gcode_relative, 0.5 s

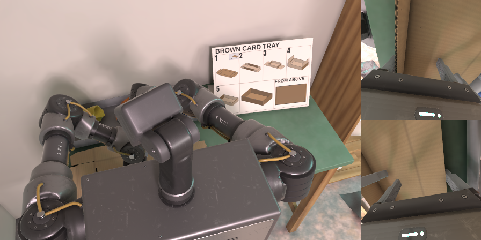R 534 35 33, -28 16 -95, 96 -3 -29, 109. L 373 67 24, 15 -3 -99, 99 -3 15, 85. Base. Camera -244 54 1203, 59 -14 -79, -25 -97 -2

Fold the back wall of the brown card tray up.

T1 G91 G1 X-1.9 Y0.4 Z0.3 A0.0 B0.0 C0.0 S108.2
T2 G91 G1 X2.0 Y1.3 Z-9.4 A-3.4 B8.6 C-0.9 S84.3
